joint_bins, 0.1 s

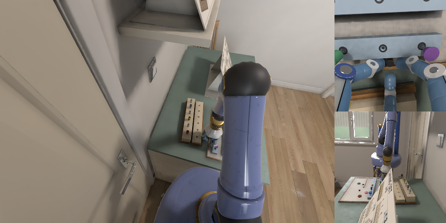R joints -20 39 -15 123 16 23 -154, 421 35 25, -5 -6 -100, -84 54 1, 19, tips 0 -17 147, 16 9 146, -15 9 146. Torso joints 586. Base. Camera 11 172 782, 57 17 -80, 28 -96 0

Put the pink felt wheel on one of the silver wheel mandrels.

128 128 128 128 128 128 128 35 128 128 128 128 128 128 128 128 128 127 128 128 128
